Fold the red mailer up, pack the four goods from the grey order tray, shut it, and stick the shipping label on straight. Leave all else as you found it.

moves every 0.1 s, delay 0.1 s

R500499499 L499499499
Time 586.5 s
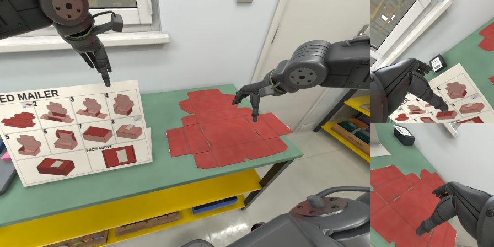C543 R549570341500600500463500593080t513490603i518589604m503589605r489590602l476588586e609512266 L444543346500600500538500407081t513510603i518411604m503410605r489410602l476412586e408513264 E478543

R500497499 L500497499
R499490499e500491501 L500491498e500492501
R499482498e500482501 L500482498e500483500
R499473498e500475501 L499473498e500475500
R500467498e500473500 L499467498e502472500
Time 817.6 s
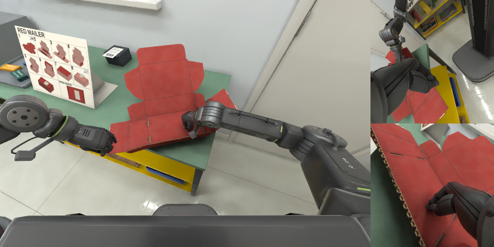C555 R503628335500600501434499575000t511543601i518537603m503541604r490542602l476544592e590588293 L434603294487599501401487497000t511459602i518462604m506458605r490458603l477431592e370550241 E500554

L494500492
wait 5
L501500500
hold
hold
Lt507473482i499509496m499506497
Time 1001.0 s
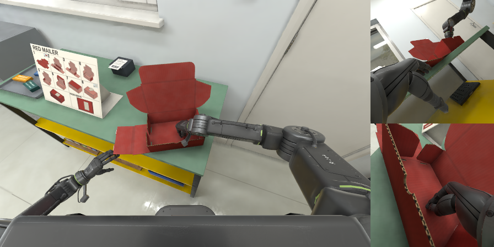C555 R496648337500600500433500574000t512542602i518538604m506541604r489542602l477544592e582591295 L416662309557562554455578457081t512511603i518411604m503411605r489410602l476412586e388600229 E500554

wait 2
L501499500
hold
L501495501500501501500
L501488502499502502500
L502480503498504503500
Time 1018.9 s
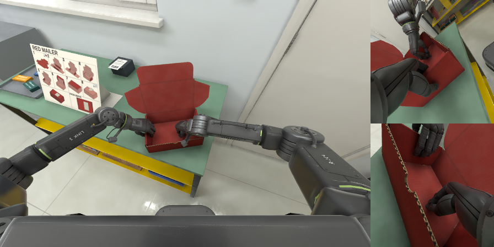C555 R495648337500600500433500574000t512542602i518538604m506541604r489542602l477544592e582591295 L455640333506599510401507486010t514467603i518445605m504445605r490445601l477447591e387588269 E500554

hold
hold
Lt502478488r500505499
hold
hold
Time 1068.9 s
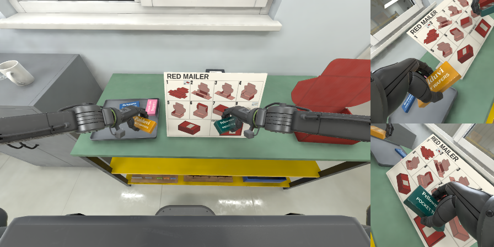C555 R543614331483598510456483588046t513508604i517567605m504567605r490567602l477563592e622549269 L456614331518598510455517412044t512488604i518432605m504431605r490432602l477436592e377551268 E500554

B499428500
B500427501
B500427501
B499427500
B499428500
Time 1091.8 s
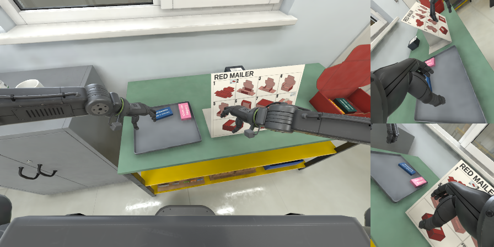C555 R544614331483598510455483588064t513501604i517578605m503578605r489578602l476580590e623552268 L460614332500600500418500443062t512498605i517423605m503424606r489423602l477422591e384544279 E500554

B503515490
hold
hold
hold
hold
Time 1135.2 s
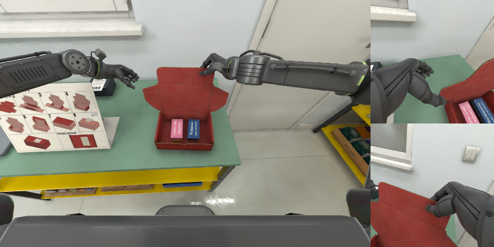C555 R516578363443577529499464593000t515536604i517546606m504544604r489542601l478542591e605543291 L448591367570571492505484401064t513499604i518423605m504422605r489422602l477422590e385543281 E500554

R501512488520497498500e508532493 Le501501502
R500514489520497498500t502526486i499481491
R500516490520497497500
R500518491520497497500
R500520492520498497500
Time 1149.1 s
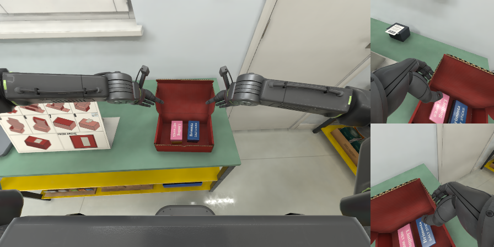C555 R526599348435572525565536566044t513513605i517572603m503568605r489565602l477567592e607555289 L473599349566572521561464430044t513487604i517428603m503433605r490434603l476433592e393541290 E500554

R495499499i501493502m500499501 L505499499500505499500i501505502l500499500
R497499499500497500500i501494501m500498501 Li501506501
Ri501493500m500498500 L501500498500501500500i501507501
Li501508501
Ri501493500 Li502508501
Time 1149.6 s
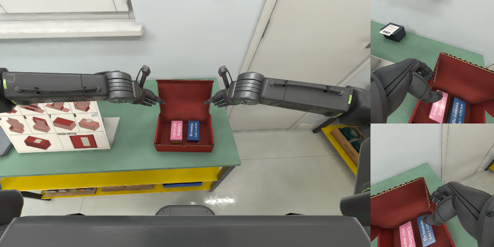C555 R525599348434572521562537570041t513513605i517568606m503566605r489566602l477567592e607555289 L474599348568571517557463427042t513487604i516430605m503434605r490434603l477432592e393541290 E500554

Ri501494500 Li502508500
Ri501494499 Li502507500
hold
hold
hold
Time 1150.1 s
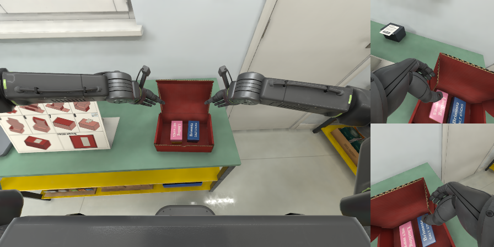C555 R525599348434572521562537570039t513513605i518564605m503566605r489566602l477567592e607555289 L474599348568572517557464427040t513487604i518435606m503434605r490434603l477432592e393541290 E500554

R499500496501499500500 L500500496501501500500i500504499
R500501492503498500500i500497500 L500501492502503500500
R500503486504496500500i500498500 L500503487504504500500i500503499
R500505482505495500500 L499504483505505500500
R500507479506494500500 L498506480506506500500
R500509478507493500500 L497508479507507500500i500501500e489508488
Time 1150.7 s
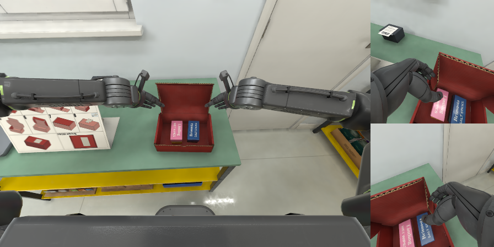C555 R525600345433571522559534573039t513513605i518564605m503566605r489566602l477567592e609556287 L474600345568571517555466423039t513487604i518437605m503434605r490434603l477432592e391543288 E500554

R500510478507493499500i500499500e510506488 L498511479507507500500i500499500
R501511479507493499500 L498512479507507500500
R500512480507493499500 L498514479507507500500
R500514481507493499500 L498513481507507501500
R499510486i500501500 L499510486505505501500i500499500
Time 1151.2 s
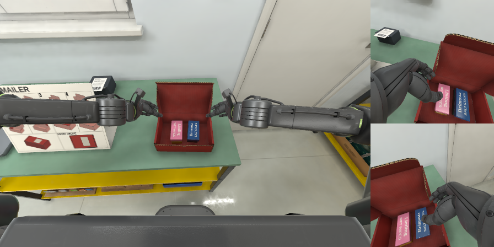C555 R526604336432570522552525582039t513513605i518564605m503566605r489566602l477567592e613559282 L473604337570569518547475415040t513487604i518436605m503434605r490434603l477432592e386547283 E500554

Ri500502500
hold
R500500499500499500500 Li500499500
hold
hold
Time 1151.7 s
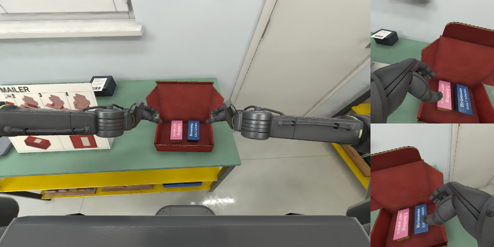C555 R525607333431569522549521585040t513513605i518565605m503566605r489566602l477567592e614561280 L473607334570569518543479412040t513487604i518435605m503434605r490434603l477432592e385550281 E500554

hold
Le499504499
Re500502500 Le497512496
Le496520494
Re499497501 Le496523493
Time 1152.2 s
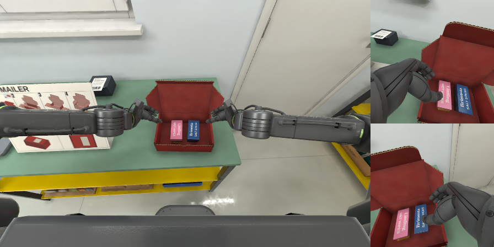C555 R525606333431569522548521585040t513513605i518565605m503566605r489566602l477567592e615561280 L472607334570569518543479412040t513487604i518435605m503434605r490434603l477432592e384551281 E500554

R500500499 Le496524492
hold
hold
hold
hold
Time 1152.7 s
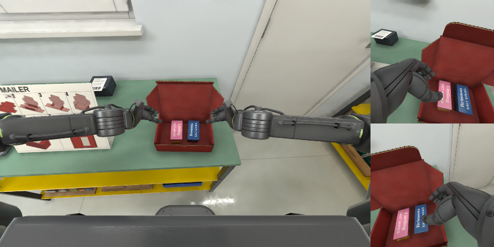C555 R525607333431569522548521585040t513513605i518565605m503566605r489566602l477567592e615561280 L472607334570569518543479412040t513487604i518435605m503434605r490434603l477432592e383559278 E500554

hold
R508498500500498500500t500497500i500503500m500503500r500503500l500504500 L492498501500503500500t500503500i500497500m500497500r500497500l500497500
R517496502500494500500 L483496503500506500500
R530492504501490499500r500503500 L472493505500510500500l500498500
R537489505501486499500 L465490506500513500500
R538488510501483499500 L464488511501516500500
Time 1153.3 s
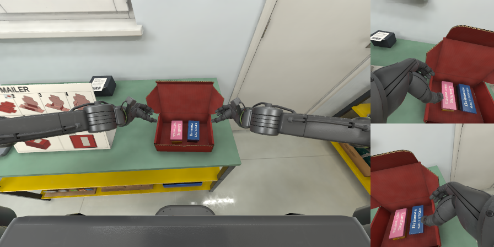C555 R532606334430570517542521589045t513510605i518568605m503569605r489569602l477571592e618559275 L466606335571570512536479409046t513490604i518432605m503432605r490431603l477429592e380557274 E500554

R533487516500482500500 L467487517501517500500
R527487523501482500500 L473488523501517500500
R522486527501482500500 L478488528501517501500
R519487529501482499500 L481487530501518501500
R515487529501482500500e494491516 L485486530502518501500
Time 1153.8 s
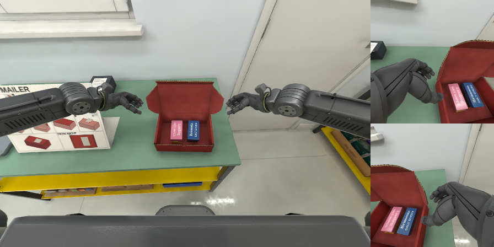C555 R544601342429570498517520596046t513510605i518568605m503569605r489569602l477571592e623553266 L454601343571570494513479403046t513490604i518432605m503431605r490431603l477429592e376552267 E500554

R507491529502482500500 L494488530502518500500
R499494530502482500500 L504493530501518500500
R492499530501482499500 L513498531501518500500
R489501529501482499500 L517500530501518500500
R490502524501485500500 L516501525501515500500
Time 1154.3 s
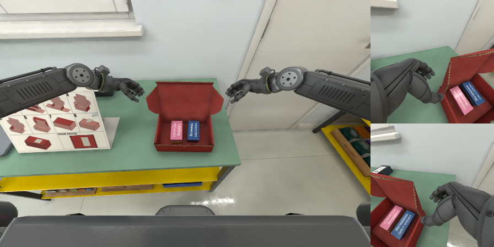C555 R546599354432571480491519598046t513510605i518568605m503569605r489569602l477571592e618552275 L453599356567571476487480403046t513490604i518432605m503431605r490431603l477429592e382552278 E500554

R490502518501488500500 L514501518501512500500
R483503509e485503519 L519503509501507500500e517503520
R475505502501497500500 L525505501
R472504498 L526504497
R474501496 L522502495
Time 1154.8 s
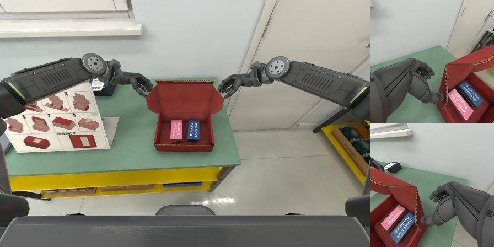C555 R539599360435571472478519596046t513510605i518568605m503569605r489569602l477571592e611553285 L462599361563571468474481406046t513490604i518432605m503431605r490431603l477429592e391553288 E500554

R477500495 L519500495
R479499496 L517500495
R479499497 L517499496
R480500497 L517499497
R486500498 L512499498t501499501
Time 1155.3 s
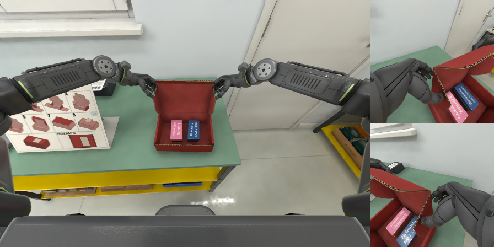C555 R529600359436571472478518596047t512509605i518568605m503569605r489569602l477571592e608553289 L470599360563571468474481405047t512491604i518432605m503431605r490431603l477429592e393553291 E500554

hold
Rt501502499 Lt502498501
Rt502502499 L501500498
Lt502498500
hold
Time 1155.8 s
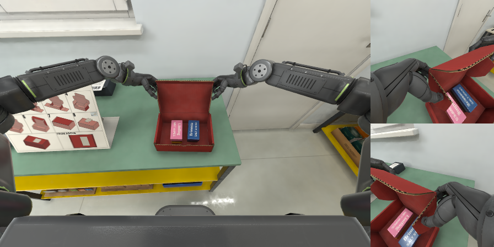C555 R527600359435571472478518596046t512510604i518568605m503569605r489569602l477571592e606552290 L472599360563571468474481405046t512490605i518432605m503431605r490431603l477429592e394552292 E500554

hold
R500499496501500500500t502502501 L500499496502500500500
R500500493503500500500t503502501e503496497 L500500492503500500500
R501501489505500500500 L500501489505500500500
R501503486506500500500 L499502486506500500500t502500499
R500504483507500500500 L500504484508500500500
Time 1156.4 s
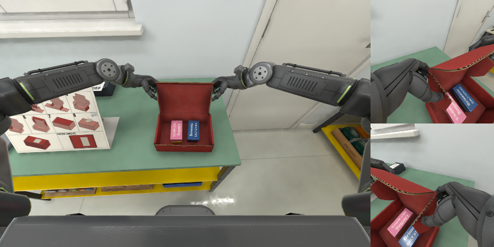C555 R527601357436572474478515596045t512511604i518568605m503569605r489569602l477571592e608552289 L472600358563572470474484405045t513489605i518432605m503431605r490431603l477429592e392552290 E500554

R499505482508500499500t502500500 L500504482508500500500
R499506483509500499500t501500500 L500505482509500500500
R499507483509500500500 L500506482508500500500
R499507484509500500500 L500507483509500500500
R499508484508500500500t500499500 L501508483508500500500t500501501
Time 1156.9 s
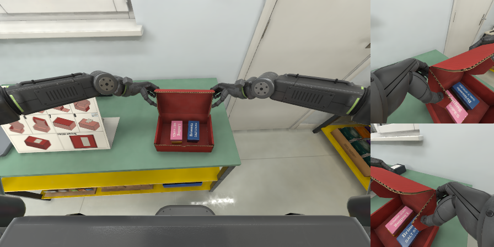C555 R527603351436575483478504598045t514511605i518568605m503569605r489569602l477571592e612552284 L471603352563575479474495404045t513489604i518431605m503431605r490431603l477429592e388552285 E500554

R500508485508500500500 L501509485509500499500e494498493
R500508485508500500500e506504492 L501508486508500499500i499501500
R500505489506500500500 L501506489506500499500
R499502493
Rt500501500
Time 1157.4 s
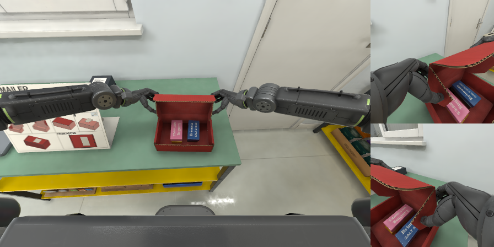C555 R527606346436577492478493597047t513509604i518569605m503569605r489569602l477571592e615552280 L471605347564576488474507404048t513491605i518431605m503431605r490431603l477429592e385551282 E500554

Rt500501500 Li500501501
Ri499499500 Lt500498500
Rt500501500 Li500502501
R499500498501500500500 L501501498501500500500t500496500i500502500m500501500r500504500l500504500
R498502495503500500500 L501502496503500500500t501490499i500505499m500503500r500505500l500505500
R497505491506500500500 L500505493505500500500t501484498i500508499m500504500
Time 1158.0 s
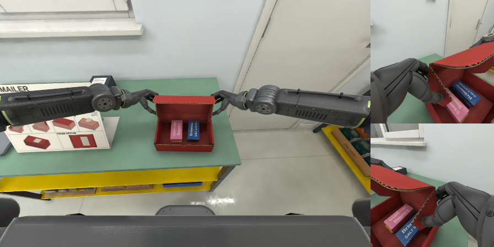C555 R527606345436577492478492597047t513509604i517569605m503569605r489569602l477571592e615552280 L472606346564576489474508404047t512491605i517431606m503431605r490431603l477430592e385551281 E500554

R498508488507500500500 L500508489507500500500t501486498
R499509487509500500500i501498500 L500510486508500500500t501491499i500507499m500505499r500503500l500503500
R499510487509500500500t500502500 L500512486509500500500t501497500m500504500r500505500l500505500
R499511488510500500500 L500513487509500500500t501500501i500504500
R499511488509500500500 L500514488509500500500t502501500m500502500
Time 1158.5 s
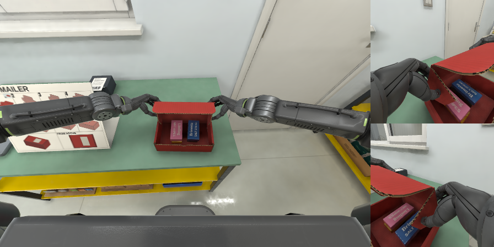C555 R526609341436577500478482596047t512509604i518568605m503569605r489569602l477571592e617560276 L471609343564577497474518405033t511481604i518435605m504435605r490438603l477436592e382557277 E500554

R500512490509500500500t502503501 L500514489509500500500t502501500i500501500
R500512490509500500500 L500514490509500500500t501501500
R500512491510500500500i500501500 L500515490509500499500t501501500
R500513492510500500500t502502500 L500515491509500499500t501501500r500502499
R500512493509501500500t501508499i500496500m501498500 L500514492508500499500
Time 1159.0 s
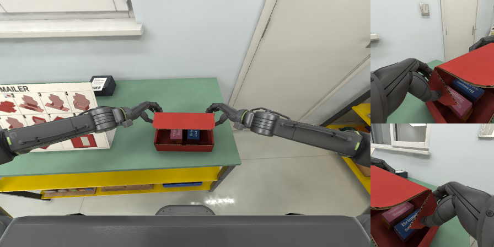C555 R526614338437577510478469592047t512508605i518568605m503569605r489569602l477571592e619570270 L471614339564577507473531409036t512485604i518436605m504436605r490438603l477439592e380568271 E500554

R500511494508501500500t501516497i499492499m501496499 L499513494507499500500r500501499
R500509495506500500500t502523496i499488498m500494499r500497500l500497500 L499512495506499500500
R500507497505500500500t502513498i499493499m500497499r500494500l500494500 L499509496505499500500t501499500r499500500
R500505498t502505499i500493499m500495500r500491500l500490499 L500506497t501499500i500499500
Rt502499500i500495500r500491500l500491499 Lm500501500
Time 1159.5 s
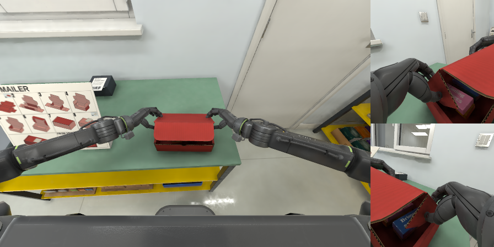C555 R526618336437575519477459588030t511522603i518563605m503566604r489566602l477568592e618578265 L471618337564575516474541413039t512487604i518436605m504435605r490438602l477439592e380577265 E500554

Rr500498500 L500502499
Rt502499501i500498500m500498500 Lr501500500
Rt502498501r500499500
Rt502498501i500499500m500499500
R501500498t502498500i499500500
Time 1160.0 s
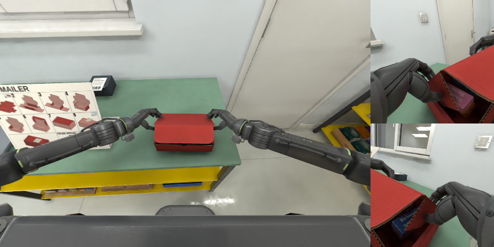C555 R526619336437575520478458588032t511518604i518561605m504564605r489563602l477559591e618579264 L471619337564575517474542413040t512488604i518435605m504435605r490438602l477439592e380579264 E500554

R506497498498500501500t502496500i500502500m500501500r500502500l500503501 L495496499498500500500t501500500i500499500m499499500r500498500l500498500
R512493499496500501500t502493500i500506500m499505500r500506500l500508501 L490492499495500500500t501502500i500496500m499497500r500495500l500495500
R517488499494500500500t502491500i500510500m499508500r500510500l501511501 L485488499493500500500t501504500i500495500m500495500r500492500l500489500
R520486499493500500500t502492500l500511500 L483487500492500500500i500495500m500496500r500493500
R521486499493500500500m500504500 L481487500492500500500m500497500
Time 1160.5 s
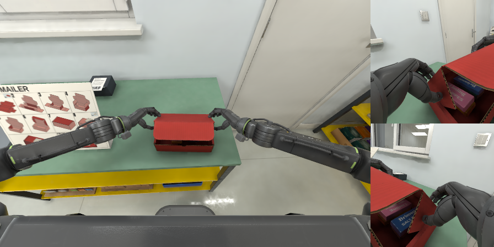C555 R530617335437575517478461589043t512512604i518567605m503568605r489568603l477567593e620575263 L468617336564576513474538411045t512489604i518432605m503432605r490433602l477434592e379573264 E500554

R521487499493500500500l500503499 L481487501493500500500i499500500m500499500l500498500
R515489499495500500500 L485488502493498502500e497466506
R509491499496500500500 L490489505493495505500
R503491499497500500500l500501500 L493488508492492509500
R501490498497500500500 L493487512491489512500
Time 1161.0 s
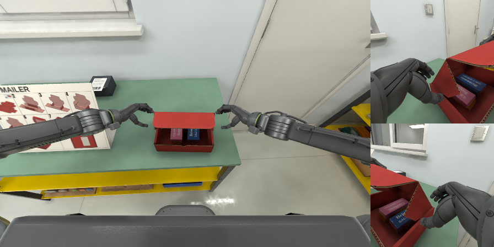C555 R537613335437577511478469592053t513507604i518572605m503572605r489572602l477574592e623564262 L461613337563578506475528407050t512492604i517429605m503429605r490429602l477427592e376560266 E500554

R501488498497499499500 L493485514490487514500
R501486497497499499500 L492485515489487515500
R501486498496499499500 L495487515491492515500e509482522
R500486497496499500500 L497490516494500514500
R500486498496499500500 L501495516497509512500
